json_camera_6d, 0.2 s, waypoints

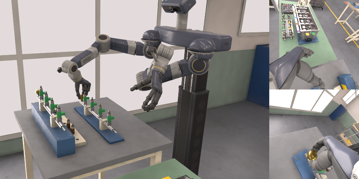R -325 39 1642, -4 95 32, 47 -26 84, 28, tips 13 24 124, 24 68 125, 6 68 126, -10 43 56, -22 42 51. L 17 34 1121, -76 65 11, -42 -61 67, 96, tips 15 12 123, 21 -106 124, 4 -106 125, -13 -107 122, -28 -104 102. Base. Camera 647, 4 -95 -31
{"right": {"position": [-0.325, 0.039, 1.642], "rotation": [-0.880, -0.183, 0.439, 0.474, -0.261, 0.841], "gripper": 0.028, "thumb": [0.013, 0.024, 0.124], "index": [0.024, 0.068, 0.125], "middle": [0.006, 0.068, 0.126], "ring": [-0.010, 0.043, 0.056], "little": [-0.022, 0.042, 0.051]}, "left": {"position": [0.017, 0.034, 1.121], "rotation": [-0.499, -0.455, -0.737, -0.424, -0.614, 0.666], "gripper": 0.096, "thumb": [0.015, 0.012, 0.123], "index": [0.021, -0.106, 0.124], "middle": [0.004, -0.106, 0.125], "ring": [-0.013, -0.107, 0.122], "little": [-0.028, -0.104, 0.102]}, "base": [0.000, 0.000, 0.000]}

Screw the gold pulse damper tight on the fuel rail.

{"right": {"position": [-0.326, 0.039, 1.643], "rotation": [-0.878, -0.179, 0.444, 0.477, -0.254, 0.841], "gripper": 0.014, "thumb": [0.018, 0.043, 0.119], "index": [0.022, 0.058, 0.123], "middle": [0.006, 0.060, 0.123], "ring": [-0.011, 0.043, 0.056], "little": [-0.022, 0.042, 0.051]}, "left": {"position": [0.017, 0.034, 1.121], "rotation": [-0.499, -0.455, -0.738, -0.424, -0.614, 0.666], "gripper": 0.096, "thumb": [0.015, 0.012, 0.123], "index": [0.021, -0.106, 0.124], "middle": [0.004, -0.106, 0.125], "ring": [-0.013, -0.107, 0.122], "little": [-0.028, -0.104, 0.102]}, "base": [0.000, 0.000, 0.000]}
